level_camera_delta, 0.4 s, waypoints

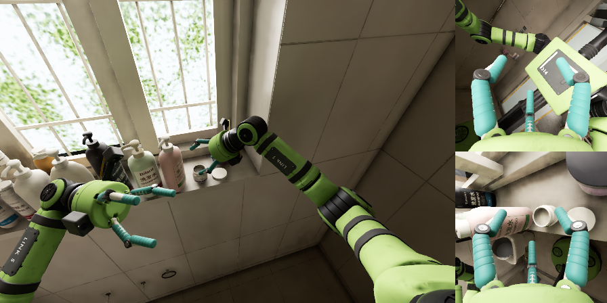R -85 451 486, -65 71 29, 67 35 65, 86. L -121 290 183, 93 -21 -29, -28 -94 -22, 88. Camera 550, 0 65 76, 100 0 0

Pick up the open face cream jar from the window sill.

R473554511 L509483506477519461500
